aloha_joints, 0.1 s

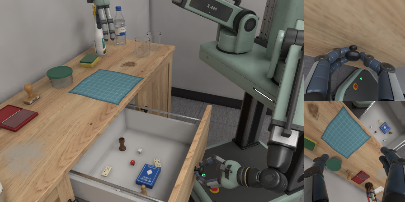R joints 4 115 209 0 -115 -94, 622 -207 485, 0 0 -100, -1 100 0, 121, tips 0 -70 146, 12 68 147, -12 68 147. L joints 41 52 30 63 -83 -6, 423 208 84, 43 -79 -43, -62 -61 50, 20, tips 0 19 144, 12 -19 146, -12 -19 146. Torso joints 534. Camera 823 729 788, -32 -77 -55, -92 39 -1
[0.715, 0.903, 0.030, 1.093, -1.455, -0.104, 0.16, 0.000, 0.019, 0.144, 0.012, -0.019, 0.146, -0.012, -0.019, 0.146, 0.065, 2.000, 0.209, 0.000, -2.000, -1.648, 0.96, 0.000, -0.070, 0.146, 0.012, 0.068, 0.147, -0.012, 0.068, 0.147, 0.534]

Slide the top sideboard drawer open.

[0.728, 0.904, 0.029, 1.089, -1.458, -0.100, 0.05, 0.000, -0.011, 0.128, 0.012, 0.005, 0.136, -0.012, 0.005, 0.136, 0.015, 1.968, 0.190, 0.006, -1.958, -1.675, 0.82, 0.000, -0.060, 0.145, 0.012, 0.058, 0.146, -0.012, 0.058, 0.146, 0.534]
